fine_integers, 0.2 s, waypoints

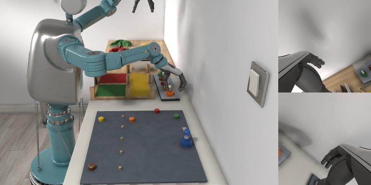R 574 -452 118, 5 -2 -100, 96 -28 5, 42, tips 15 18 124, 21 75 126, 4 75 125. L 561 81 413, 0 0 -100, -100 0 0, 96, tips 15 12 123, 21 -106 124, 4 -106 125. Base. Camera 103 -1614 652, 23 88 -41, 97 -25 0
57364,-45208,11838,24774,18628,436,4177,1521,1839,12425,2120,7512,12571,359,7519,12543,56130,8112,41327,-22213,22212,-9,9600,1519,1197,12310,2118,-10566,12424,410,-10619,12530,0,0,0

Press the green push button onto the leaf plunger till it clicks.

56769,-48780,11571,24992,18433,341,4212,1455,1809,12430,2117,7519,12568,363,7526,12539,56151,8104,41328,-22216,22214,2,9600,1519,1197,12310,2118,-10566,12424,410,-10619,12530,6,-14,-1
